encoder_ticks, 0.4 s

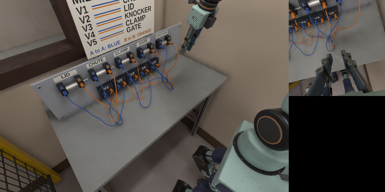R joints 45 2 14 107 6 56 -23, 438 -213 1082, 26 -5 -96, -18 -98 0, 30. Torso joints 303. Camera 179 384 1420, 46 -51 -72, -77 -64 -4
2557,2073,2211,3268,2111,2686,1789,30,303

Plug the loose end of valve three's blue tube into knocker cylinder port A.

2557,2067,2210,3270,2114,2696,1788,30,303
